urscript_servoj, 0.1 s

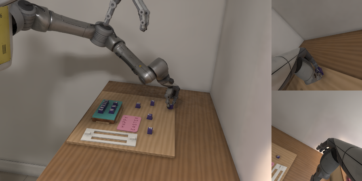R joints 103 40 -56 84 -108 98 -118, 630 6 1321, 0 0 -100, 100 0 0, 104, tips 9 -10 133, 25 112 135, 7 113 135, -11 113 131. L joints 59 59 -80 72 46 -65 102, 748 524 881, 0 0 -100, -54 -84 0, 6, tips 16 -35 134, 17 -66 135, 7 -47 72, -11 -44 63. Torso joints 781. Base. Camera 901 -885 1431, -22 92 -33, 96 27 9
servoj([1.8018, 0.6951, -0.9847, 1.4647, -1.8869, 1.7126, -2.0518]) # right
rq_move(0) # right
set_thumb([0.009, -0.010, 0.133]) # right
set_index([0.025, 0.112, 0.135]) # right
set_middle([0.007, 0.113, 0.135]) # right
set_ring([-0.011, 0.113, 0.131]) # right
servoj([1.0220, 1.0259, -1.4016, 1.2623, 0.8013, -1.1399, 1.7729]) # left
rq_move(241) # left
set_thumb([0.016, -0.035, 0.134]) # left
set_index([0.017, -0.066, 0.135]) # left
set_middle([0.007, -0.047, 0.072]) # left
set_ring([-0.011, -0.044, 0.063]) # left
set_torso([0.781])
set_base([0.000, 0.000, 0.0000])

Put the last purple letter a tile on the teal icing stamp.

servoj([1.8118, 0.6948, -0.9812, 1.4535, -1.8816, 1.7184, -2.0599]) # right
servoj([1.0731, 1.0794, -1.4304, 1.3423, 0.8385, -1.1750, 1.7855]) # left
rq_move(255) # left
set_thumb([0.017, -0.046, 0.131]) # left
set_index([0.019, -0.055, 0.132]) # left
set_middle([0.007, -0.047, 0.069]) # left
set_ring([-0.011, -0.045, 0.061]) # left
set_torso([0.774])
